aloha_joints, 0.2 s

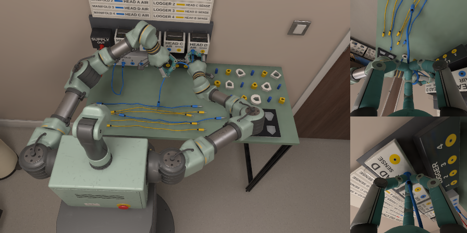R joints 87 60 -105 105 -8 -44 2, 692 -311 1045, 98 16 -9, -19 85 -49, 7, tips 0 -12 145, 9 6 146, -10 6 146. L joints 91 -10 -59 64 -134 116 94, 513 -196 1104, 0 -42 -91, 51 78 -36, 0, tips 0 9 134, 5 -5 133, -7 -5 133. Torso joints 348. Base. Camera -303 -198 2035, 53 -3 -85, 2 -100 5
[1.597, -0.167, -1.030, 1.112, -2.339, 2.018, 1.634, 0.00, 0.000, 0.009, 0.134, 0.005, -0.005, 0.133, -0.007, -0.005, 0.133, 1.518, 1.040, -1.834, 1.827, -0.142, -0.770, 0.041, 0.05, 0.000, -0.012, 0.145, 0.009, 0.006, 0.146, -0.010, 0.006, 0.146, 0.348, 0.000, 0.000, 0.000]

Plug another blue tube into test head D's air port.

[1.597, -0.167, -1.031, 1.112, -2.338, 2.019, 1.634, 0.06, 0.000, -0.008, 0.120, -0.013, 0.007, 0.114, 0.013, 0.008, 0.113, 1.519, 1.042, -1.834, 1.830, -0.141, -0.772, 0.039, 0.12, 0.000, 0.009, 0.132, -0.019, -0.011, 0.123, 0.017, -0.011, 0.124, 0.348, 0.000, 0.000, 0.000]
